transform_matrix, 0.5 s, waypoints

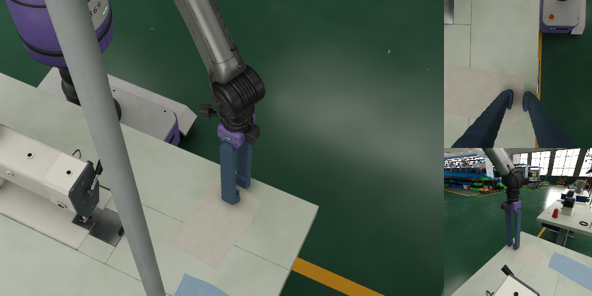R 742 -323 826, 0 0 -100, 9 100 0, 26. Camera 1075 -1035 2330, -24 46 -86, 90 44 -1
matrix: -0.996 0.089 0.001 0.742 0.089 0.996 -0.005 -0.323 -0.001 -0.005 -1.000 0.826; gripper: 0.026

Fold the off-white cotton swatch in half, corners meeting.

matrix: -0.996 0.089 -0.001 0.741 0.089 0.996 0.006 -0.325 0.001 0.006 -1.000 0.824; gripper: 0.012
